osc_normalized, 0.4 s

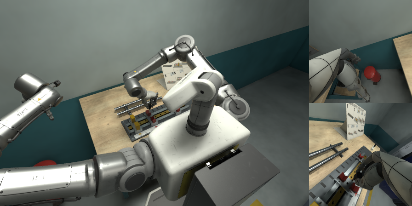R 489 -21 152, 0 -1 -100, 25 -97 1, 13, tips 16 35 134, 27 66 136, 6 63 134, -11 47 60. L 526 513 299, 0 0 -100, -82 -57 0, 104, tips 9 10 133, 25 -112 135, 7 -113 135, -11 -113 131. Base. Camera -172 264 815, 67 -33 -66, -44 -90 -1

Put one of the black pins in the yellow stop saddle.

[-0.021, 0.543, -0.068, 0.001, 0.007, -0.225, 0.99, 0.000, -0.007, 0.000, -0.001, -0.006, -0.005, 0.001, 0.008, 0.002, 0.000, 0.000, 0.000, -0.002, 0.001, 0.001, 0.000, 0.000, 0.000, -1.00, 0.000, 0.000, 0.000, 0.000, 0.000, 0.000, 0.000, 0.000, 0.000, 0.000, 0.000, 0.000, 0.000, 0.000, 0.000]
